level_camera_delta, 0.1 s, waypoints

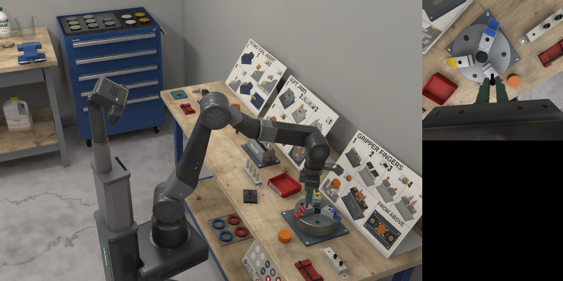R 373 1120 1297, 0 100 0, -17 0 -99, 12. Base. Camera 2168, 1 56 83, 100 -1 0

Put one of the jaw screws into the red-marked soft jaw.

R500504500500501500488 B500499500
